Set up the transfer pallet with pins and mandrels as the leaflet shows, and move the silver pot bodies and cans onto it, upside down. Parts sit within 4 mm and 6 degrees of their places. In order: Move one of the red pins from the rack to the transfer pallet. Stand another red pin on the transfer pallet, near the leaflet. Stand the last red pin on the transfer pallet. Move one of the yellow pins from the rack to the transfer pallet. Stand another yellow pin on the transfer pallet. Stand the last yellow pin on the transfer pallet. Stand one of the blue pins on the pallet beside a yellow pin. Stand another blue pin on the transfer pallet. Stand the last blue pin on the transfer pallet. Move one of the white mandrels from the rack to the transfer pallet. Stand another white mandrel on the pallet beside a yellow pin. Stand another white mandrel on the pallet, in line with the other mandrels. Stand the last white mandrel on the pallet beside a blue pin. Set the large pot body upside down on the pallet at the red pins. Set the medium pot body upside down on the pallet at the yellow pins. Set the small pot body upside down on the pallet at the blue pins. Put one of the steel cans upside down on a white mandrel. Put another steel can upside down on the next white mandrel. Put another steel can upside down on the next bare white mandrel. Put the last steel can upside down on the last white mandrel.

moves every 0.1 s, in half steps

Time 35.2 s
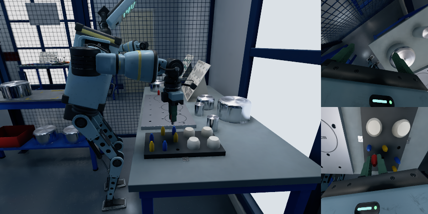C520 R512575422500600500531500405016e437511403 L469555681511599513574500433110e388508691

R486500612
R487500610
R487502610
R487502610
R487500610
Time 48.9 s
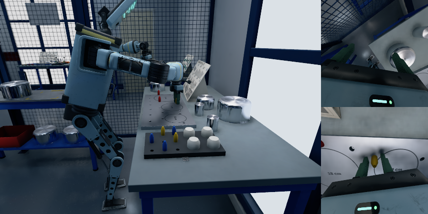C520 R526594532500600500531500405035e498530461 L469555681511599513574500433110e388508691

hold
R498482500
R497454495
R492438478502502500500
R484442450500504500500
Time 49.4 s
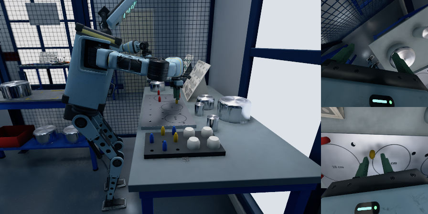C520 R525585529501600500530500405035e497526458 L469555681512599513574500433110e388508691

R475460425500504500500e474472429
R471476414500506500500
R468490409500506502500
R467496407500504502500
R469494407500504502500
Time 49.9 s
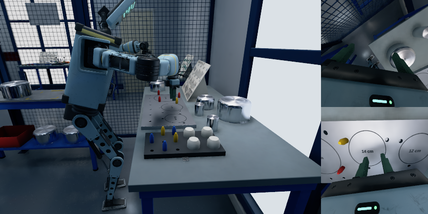C520 R517580505501600500526500403035e487522437 L469555681511599513574500433110e388508691

R470492410500506502500
R474494421
R477496436500504500500
R484498458
R494498480
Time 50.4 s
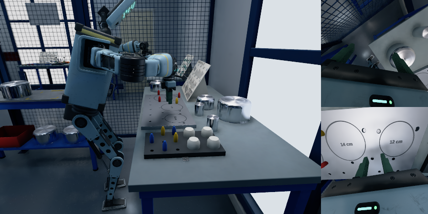C520 R511578488500600501522500403035e473519421 L469555681512599513574500433110e388508691

hold
hold
hold
B500499499
B499495497
B499489494
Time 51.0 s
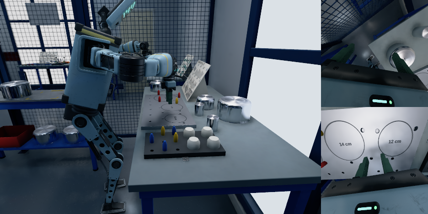C520 R511578487500600500522500402035e472519420 L469555680512599512574500433110e389508690

B498482490
B498477487
B497472485
B497469483
B497467482
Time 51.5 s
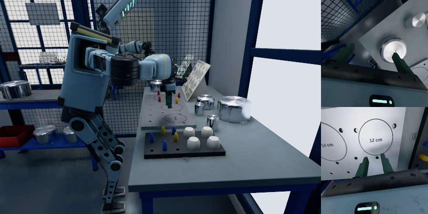C520 R510578468500600500517500401035e468519403 L477555663512599512570500429110e398508677

B497465481
B496464481
B496465480
B496467481
B497469483
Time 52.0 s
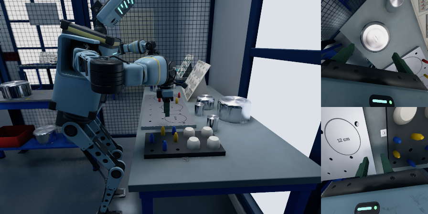C520 R506578441500600500510500400035e459519379 L488554637513599511565500424110e409508658

B497473485
B498477487
B498482490
B499488494
B500494497
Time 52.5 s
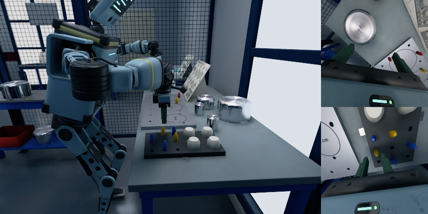C520 R502578425500600500506500400035e453519365 L493554622513599511562500421110e415508646

hold
hold
hold
hold
hold
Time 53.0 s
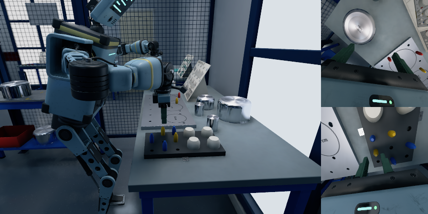C520 R502578425500600500505500400035e453519365 L493555622513599510562500421110e416508646

hold
hold
R494532496
R490562492
R494570492
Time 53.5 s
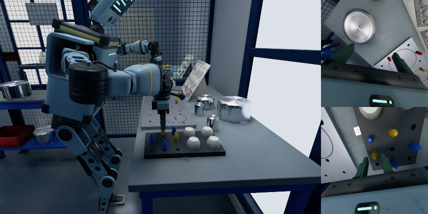C520 R501587423500600500505500400035e452521365 L493555622513599510562500421110e416508645

R500560498
R500538500
R500514500
hold
hold
hold
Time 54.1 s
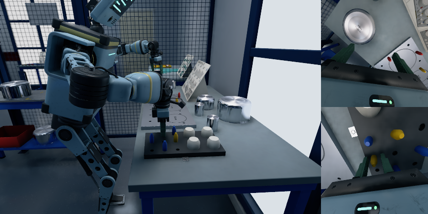C520 R501593423500600500505500400035e452524365 L493555622513599510562500421110e416508645

R500500500500500500465
hold
hold
hold
R500482500
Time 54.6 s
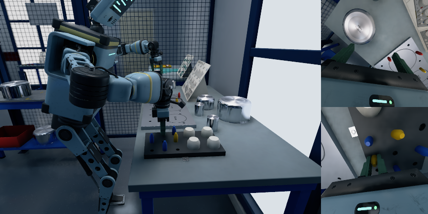C520 R501593423500600500506500400016e452524365 L493555622513599510562500421110e416508645

R498450502
R497426516
R496416538
R497434568e549482528
R496464592
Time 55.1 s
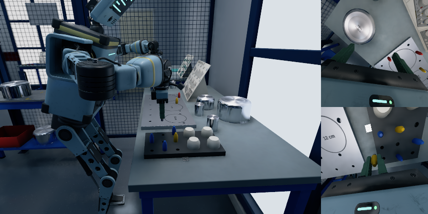C520 R501575434500600500505500400016e457520367 L493555622513599511562500421110e416508645

R496490606
R496498612
R494500612
R494500612e571506583
R494500610
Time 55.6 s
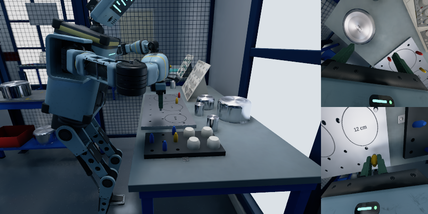C520 R499575464500600500505500400016e477523387 L493555622513599511562500421110e416508645

R496498610
R494500610
R494500612
R494500610
R494500610e530498603
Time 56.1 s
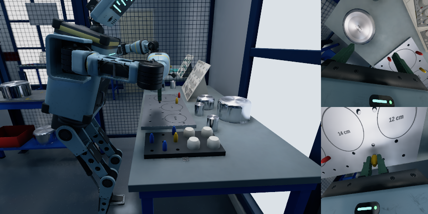C520 R497575493500600500505500400016e491525414 L493555622513599511562500421110e416508645

R494508608e522498603
R496520604
R497536580
R498552540
R500548510
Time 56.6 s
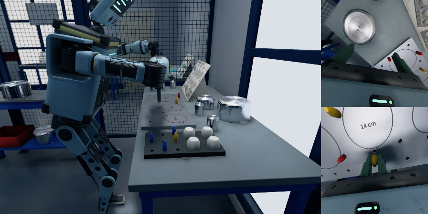C520 R496584513500600499505499400016e493528436 L493555622513599510562500421110e416508645

R500526500
hold
hold
hold
hold
hold
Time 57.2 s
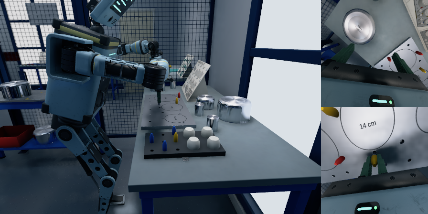C520 R496585513500600500506500400016e493530436 L493555622513599510562500421110e416508645

R502512498
R504524498
R502528500
R500526500
R500524500
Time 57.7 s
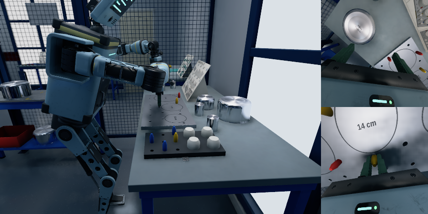C520 R497592513500600500505500400016e492533436 L493555622513599510562500421110e416508645

R502522500
R500512500
hold
hold
R500504500500500500519
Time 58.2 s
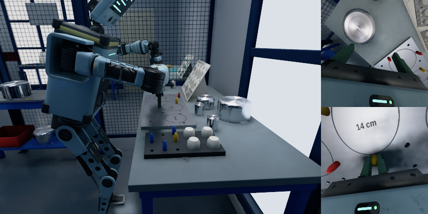C520 R497593513500600500506500400017e492535436 L493555622513599510562500421110e416508645

hold
hold
R500498500
R500478498
R500442496e508466494
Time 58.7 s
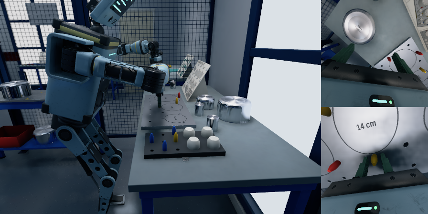C520 R497591513500600500505500400035e492534436 L493555622513599510562500421110e416508645

R505428474e509456474
R510438438e502464440
R516462409e495478412
R518482395e486488399
R518498389e476494395
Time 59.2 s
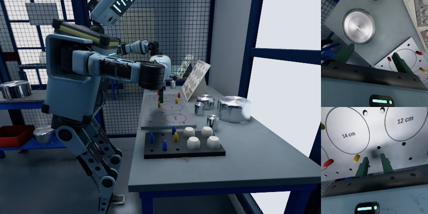C520 R500579492500600500506500400035e492526418 L493555622513599510562500421110e416508645

R518500389
R518502389
R518502389
R518500391
R518500389e447484416
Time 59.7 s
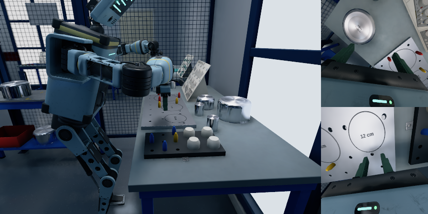C520 R505579462500600501506501400035e480525392 L493555622513599510562500421110e416508645

R518500389
R518500389
R518500389
R520500389
R520500391
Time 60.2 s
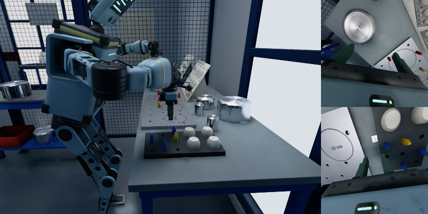C520 R511579432500600501506501400035e464522373 L493555622514599510562500421110e416508645

R518500389e446482458
R516512395
R516534407
R513556434
R505566470
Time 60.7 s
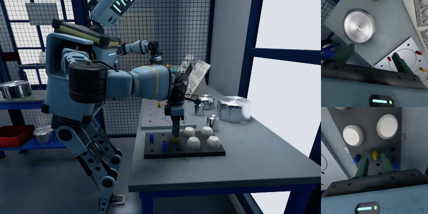C520 R515588409500600501505501400035e452521365 L493555622513599510562500421110e416508645

R502554494
R500528502
hold
hold
R500500500500502500500
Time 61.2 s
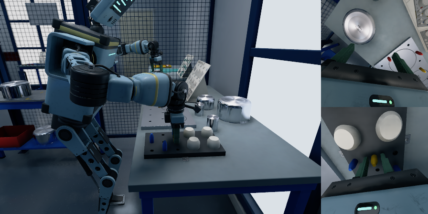C520 R514593409500600500505500400035e453523365 L493555622513599510562500421110e416508645

hold
hold
R500500500500500500465
hold
hold
hold
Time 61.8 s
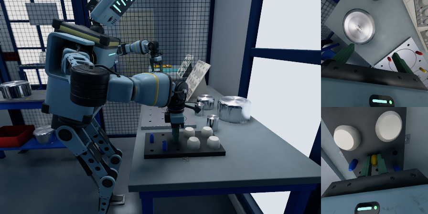C520 R515593409500600500505500400016e453523365 L493555622513599510562500421110e416508645

hold
hold
R500482500
R500450502
R501426514
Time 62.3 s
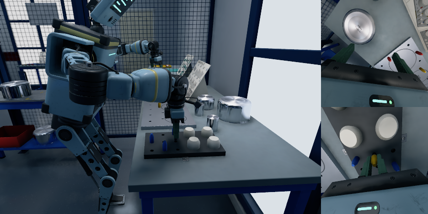C520 R515586409501600500505500400016e452522365 L493555622513599511562500421110e416508645

R505416536
R509432564e541480524
R514464591
R516490605
R516500609
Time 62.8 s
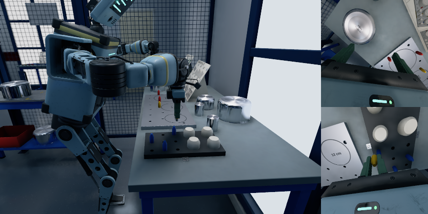C520 R518575431500600500505500400016e464519372 L493555622513599511562500421110e416508645

R518498609
R518498609e565502569
R518500609
R516500609
R516500607
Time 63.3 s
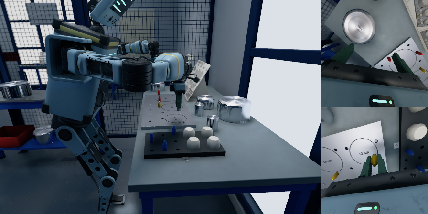C520 R522575460500600500505500400016e481521392 L493555622513599511562500421110e416508645

R516500607
R516500609e542498592
R516500609e536494596
R516506605
R516520601
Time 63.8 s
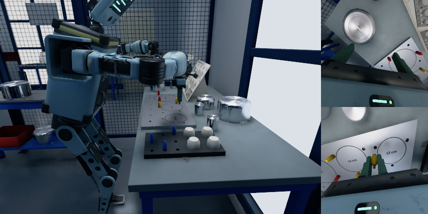C520 R526576489500600500505500400016e492521417 L493555622513599511562500421110e416507645

R513536577
R506550540
R502548512
R502526500
hold
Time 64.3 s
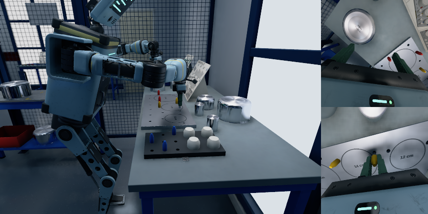C520 R528585497500600500505500400016e493527428 L493555621513599511562500421110e416507645

R500500500
hold
hold
hold
R500512500
R502526502
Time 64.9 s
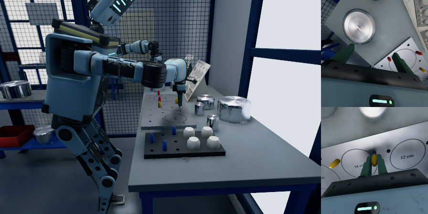C520 R528586497500600500505500400016e493527428 L493555622513599510562500421110e416507645

R500530502
R500526500
R500524498
R500524500e500506500
R500514500
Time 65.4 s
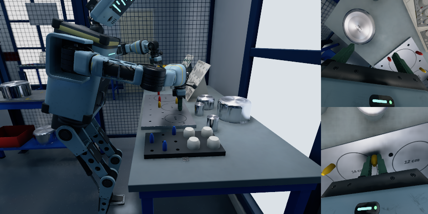C520 R528593497500600500505500400016e492531429 L493555622513599511562500421110e416508645

hold
hold
hold
R500502500500500500519
hold
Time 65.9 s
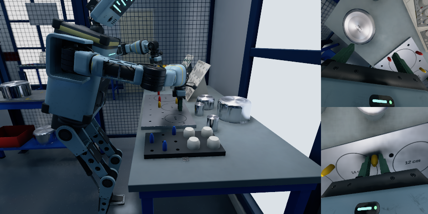C520 R528594497500600500505500400032e493530429 L493555622513599510562500421110e416508645

hold
R500500500
R500482500
R498448498
R491428480
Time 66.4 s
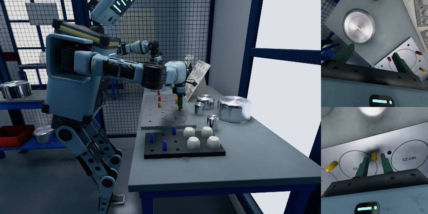C520 R528587497501600500505500400035e493528428 L493555622513599510562500421110e416508645

R478436451
R467458425e487478415
R462482408e478486403
R460498402
R458502402
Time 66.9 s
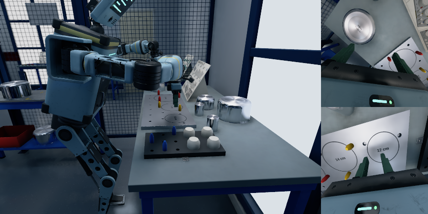C520 R518579475501600500505500400035e488524406 L493555622513599510562500421110e416508645

R458502402
R458502402
R458502402
R458502402e435488417
R458500404e429484421
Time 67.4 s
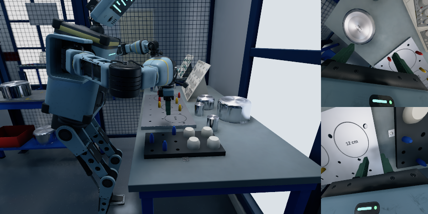C520 R507579448501600500505500400035e473523382 L493554622514599510562500421110e416508645

R458500404e423486425
R458502402e417488429
R458502402e412486436
R460502402e408482442
R460502402
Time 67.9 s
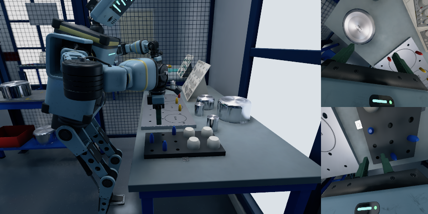C520 R496580422501600501505500400035e450518363 L493555622513599510562500421110e416508645

R462516410
R467538425
R478556447
R491562476
R498550494
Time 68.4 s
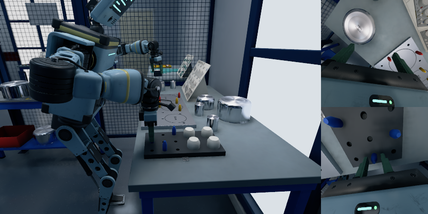C520 R489592408500600500505500400035e434517357 L493555622513599510562500421110e416508645

R502526500
hold
R500500502
hold
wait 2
R500500500500500500465
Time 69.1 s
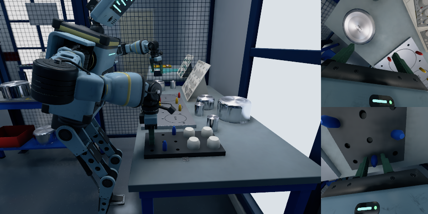C520 R490593408500600500505500400035e435518357 L493555622513599510562500421110e416508645

hold
hold
hold
R500484500
R500452502
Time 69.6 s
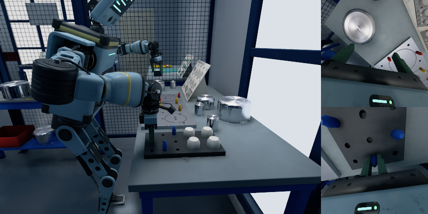C520 R490592408500600500505500400016e435518357 L493555622513599510562500421110e416508645

R506426512
R513418531
R526434555
R539464580e587502533
R546486594e600508546
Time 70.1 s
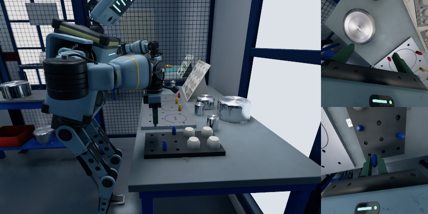C520 R495575419500600500505500400016e445517360 L493555622513599511562500421110e416508645

R548496596e600514556
R546500596e594514562
R546500596
R548498596
R548498596
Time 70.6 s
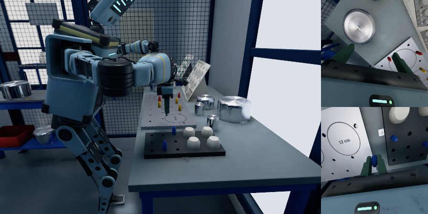C520 R508575445500600500505500400016e470520378 L493555622513599511562500421110e416508645

R546500596
R546500596
R546498596e557498588
R546498596e550494592
R544508594e542502592
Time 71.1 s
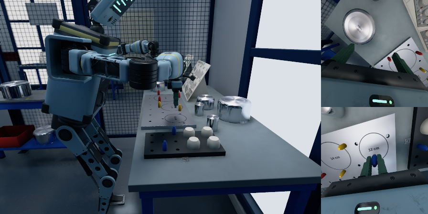C520 R520575471500600500505500400016e487521402 L493555622513599511562500421110e416508645

R543524588e532512591
R533540565e519518571
R519552533
R506550508
R500526498
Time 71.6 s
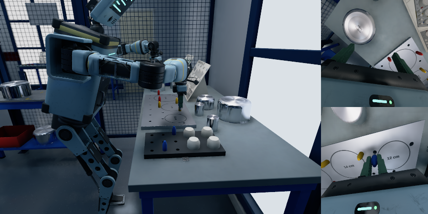C520 R527585485500600500505500400016e491526417 L493555622513599511562500421110e416507645

hold
hold
R500500500
hold
hold
R500514500
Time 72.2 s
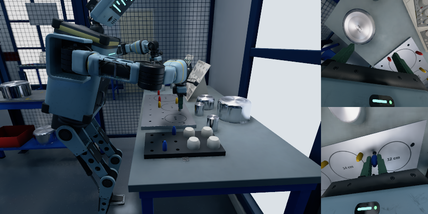C520 R527586485500600500505500400016e491526417 L493555622513599510562500421110e416507645

R502526500
R502530500
R500526500
R498524500
R500522500
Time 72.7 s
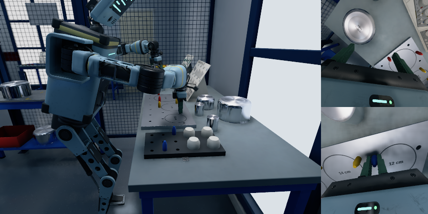C520 R527593485500600500505500400016e491530418 L493555622513599510562500421110e416507645

R500512500
R500504500
hold
hold
R500504500500500500519
hold
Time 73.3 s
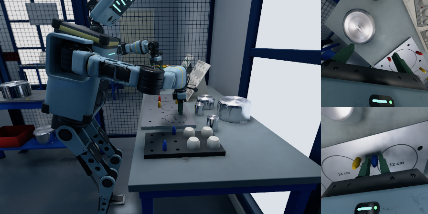C520 R527594485500600500505500400032e490531418 L493555622513599510562500421110e416507645

hold
hold
R500480500
R500448498
R495430482e503462474
